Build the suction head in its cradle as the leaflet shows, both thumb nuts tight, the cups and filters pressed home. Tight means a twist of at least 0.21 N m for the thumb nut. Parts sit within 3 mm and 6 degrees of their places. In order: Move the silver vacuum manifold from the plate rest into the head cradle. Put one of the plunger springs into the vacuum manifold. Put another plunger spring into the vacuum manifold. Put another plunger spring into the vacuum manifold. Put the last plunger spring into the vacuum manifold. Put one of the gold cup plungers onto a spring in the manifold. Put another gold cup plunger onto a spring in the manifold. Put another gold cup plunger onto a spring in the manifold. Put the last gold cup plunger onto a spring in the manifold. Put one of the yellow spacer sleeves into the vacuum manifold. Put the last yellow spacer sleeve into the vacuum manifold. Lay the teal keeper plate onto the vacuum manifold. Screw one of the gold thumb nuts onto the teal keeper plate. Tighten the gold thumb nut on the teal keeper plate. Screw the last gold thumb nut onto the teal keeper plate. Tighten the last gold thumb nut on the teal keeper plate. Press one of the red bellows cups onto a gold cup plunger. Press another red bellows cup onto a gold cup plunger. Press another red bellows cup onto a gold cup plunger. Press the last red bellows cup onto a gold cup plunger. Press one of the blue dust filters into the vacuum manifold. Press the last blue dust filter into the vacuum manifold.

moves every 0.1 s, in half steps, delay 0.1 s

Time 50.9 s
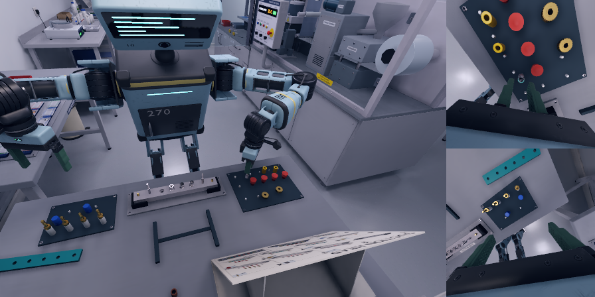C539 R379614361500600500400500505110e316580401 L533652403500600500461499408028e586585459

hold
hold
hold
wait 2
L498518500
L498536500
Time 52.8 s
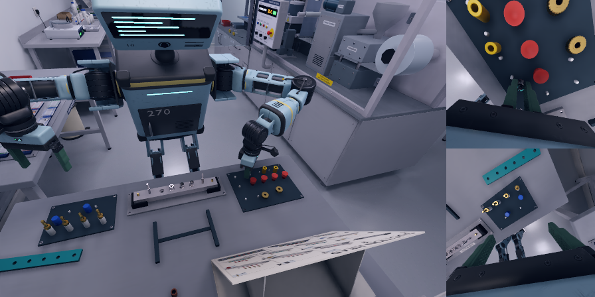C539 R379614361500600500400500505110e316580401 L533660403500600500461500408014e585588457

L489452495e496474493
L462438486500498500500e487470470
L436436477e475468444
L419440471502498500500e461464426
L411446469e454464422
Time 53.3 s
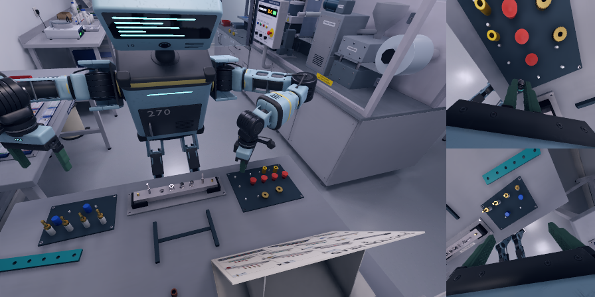C539 R379614361500600500400500505110e317581401 L525648400500600500462500407014e582582451

L405456467500498500500
L405464467500496500500
L404466465
L401472466500498502500e428478428
L401478466500498502500e418480434
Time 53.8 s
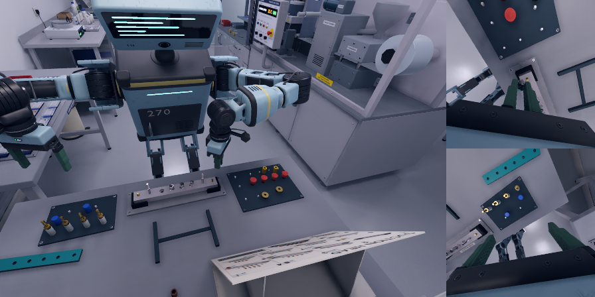C539 R379614361500600500400500505110e317580401 L499636391501600500465501406014e566574428

L400482464498498501500e416484439
L400488464498496500500e413488445
L399496466e408498448
L399512466500498502500e407508453
L403526467500498502500
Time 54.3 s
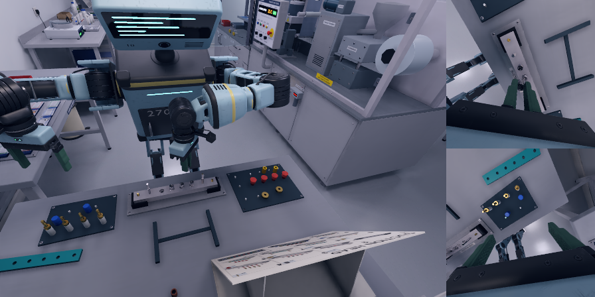C539 R379614361500600500400500505110e317580401 L471632382501600500467500406014e542571411

L421548471
L441564479498498500500
L468562488
L487546495500498502500
L498526500
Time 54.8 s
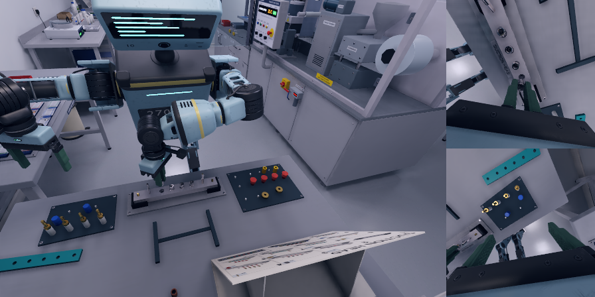C539 R379614361500600500400500505110e317580401 L452645375501600500469500405014e523578403

hold
hold
hold
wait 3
L500512498
L500524498
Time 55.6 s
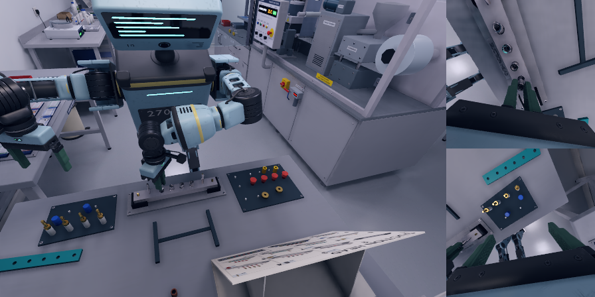C539 R379614361500600500400500505110e316580401 L452648375500600500469500405014e523580403

L502526500
L500518500498500500500
L500510500
hold
hold
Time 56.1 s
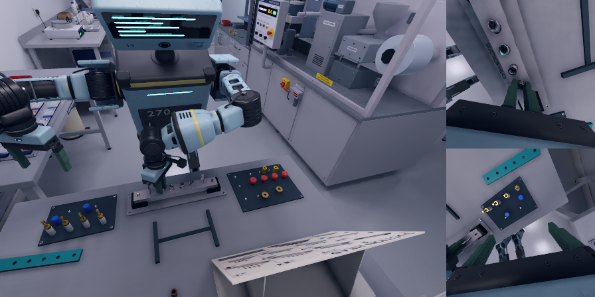C539 R379614361500600500400500505110e317580401 L452653374500600499470499405014e522583403

L500502502502500500518
hold
L500500500500500500500
hold
L500500500
hold
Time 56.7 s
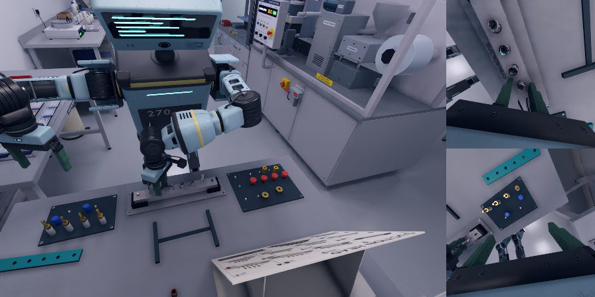C539 R379614361500600500400500505110e316580401 L452653375500600500470500405032e522583403

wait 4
R500500500500500500460 L500476500
R500500500500500500460 L504452501
R500500500500500500460 L521440505500502500500
R500500500500500500460 L543438511500504500500
R502500500500500500460 L568446517500504500500e566462525
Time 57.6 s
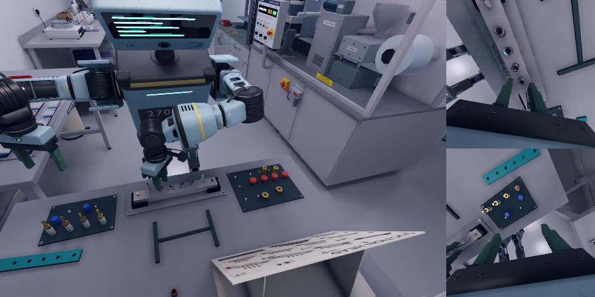C539 R378614361500600500400500505076e316580401 L454645375500600500469500405032e525578404

R502500499500500500461 L587458522500504500500e580470533
R512504495500508500500 L597468525500506500500e591478540
R525508490500516500500 L600476528502506500500
R539512483500526500500 L600482528502504499500
R549518479500534500500 L603484526502504499500
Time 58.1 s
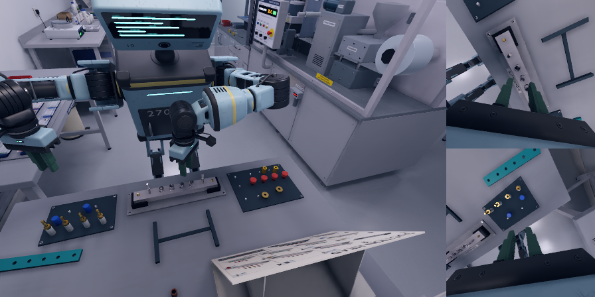C539 R381615360500600500401500511022e318580399 L477633382500600499464499407032e547571414

R553522478500536500500 L601486526500504500500
R553524478500536500500e537484462 L603488526500504500500e573498568
R551526478500536500500 L603490526500506498500e570500574
R549530479500536500500 L600492528502506499500e565504577
R546536481500536500500 L600496528502504500500
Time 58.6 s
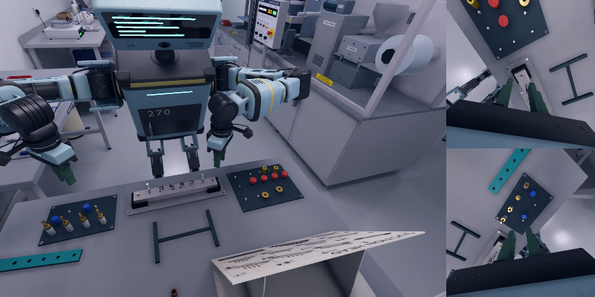C539 R395621354500600500410500543022e328576388 L505629389500600499460499408032e569572433

R542538482500536500500 L601496526500504500500
R537544485500536500500 L603498526500506498500
R535546486498536500500 L602496528500506498500
R525550490498534500500 L596500527500504500500
R517550492500532500500 L587502522500504500500e522510568
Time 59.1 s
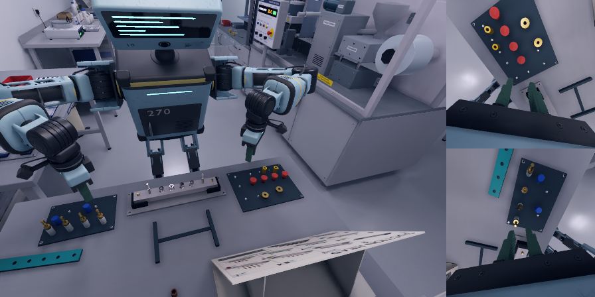C539 R407633349499600501430499572022e337577380 L533628397500600500456500410032e583576456

R509540496500526500500 L568504517
R504528499500516498500 L545504511500502498500
R500514500500508498500 L523504506
L506502501
hold
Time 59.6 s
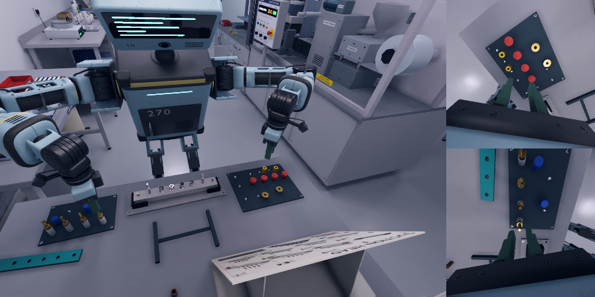C539 R409642348500600501447499585022e339581378 L549629401500600500453500412032e587579468

hold
hold
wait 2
R502512499
R503526497
R500532498e503508497
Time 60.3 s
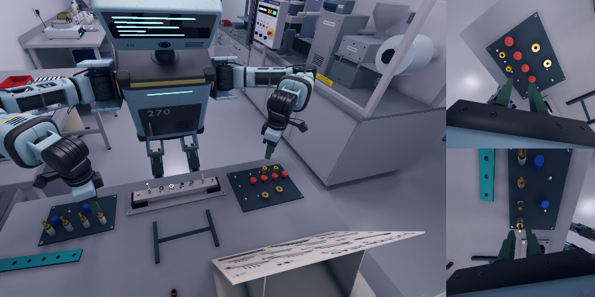C539 R410644348500600501447499585022e339581378 L549629401500600500453500412032e587579468

R500532498e505502497
R500528500e505504497
R500522500498500500500e502506499
R500516500e498510500
hold
